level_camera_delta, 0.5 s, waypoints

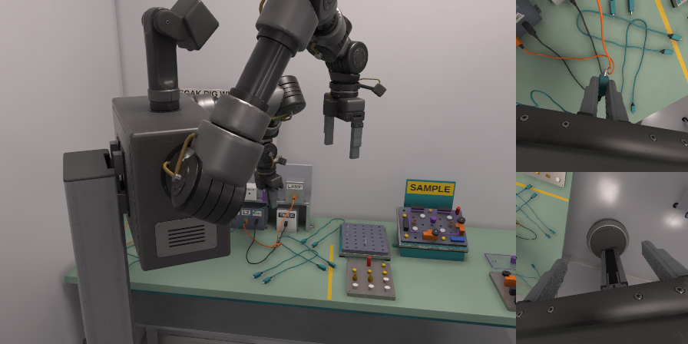R 197 325 1105, 0 100 0, 35 0 -94, 110. L 49 682 1595, 15 98 10, 55 0 -83, 12. Base. Camera 883, 0 33 94, 100 0 0

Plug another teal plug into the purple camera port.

R500500500 L486519594502429498488 B500500500
